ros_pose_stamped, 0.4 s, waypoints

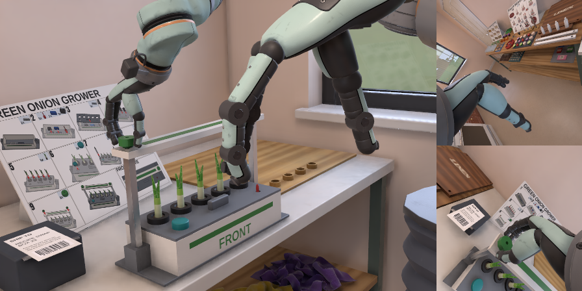R 460 -411 236, 0 0 -100, 45 -89 0, 34, tips 13 16 104, 20 63 106, 5 62 105. L 456 114 335, 0 0 -100, -100 0 0, 81, tips 13 10 103, 18 -89 104, 3 -90 105. Base. Camera 628 387 421, -37 -90 -25, -92 39 -5
right_pose: {position: {x: 0.4604, y: -0.4109, z: 0.2361}, orientation: {x: 0.972, y: 0.234, z: 0.000, w: 0.002}}
right_gripper: {position: 0.0337}
right_thumb: {thumb_x: 0.0126, thumb_y: 0.0162, thumb_z: 0.1044}
right_index: {index_x: 0.0204, index_y: 0.0626, index_z: 0.1056}
right_middle: {middle_x: 0.0051, middle_y: 0.0624, middle_z: 0.1051}
left_pose: {position: {x: 0.4564, y: 0.1145, z: 0.3348}, orientation: {x: 0.707, y: -0.707, z: -0.001, w: 0.000}}
left_gripper: {position: 0.0806}
left_thumb: {thumb_x: 0.0127, thumb_y: 0.0103, thumb_z: 0.1033}
left_index: {index_x: 0.0178, index_y: -0.0890, index_z: 0.1043}
left_middle: {middle_x: 0.0035, middle_y: -0.0895, middle_z: 0.1052}
base: {forward: 0.0000, left: 0.0000, turn_left: 0.000}

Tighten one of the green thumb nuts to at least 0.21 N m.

right_pose: {position: {x: 0.4619, y: -0.4112, z: 0.2355}, orientation: {x: 0.972, y: 0.236, z: 0.002, w: -0.001}}
right_gripper: {position: 0.0336}
right_thumb: {thumb_x: 0.0125, thumb_y: 0.0164, thumb_z: 0.1044}
right_index: {index_x: 0.0204, index_y: 0.0634, index_z: 0.1055}
right_middle: {middle_x: 0.0051, middle_y: 0.0625, middle_z: 0.1050}
left_pose: {position: {x: 0.4577, y: 0.1148, z: 0.3341}, orientation: {x: 0.707, y: -0.707, z: -0.001, w: 0.001}}
base: {forward: -0.0001, left: 0.0001, turn_left: 0.000}
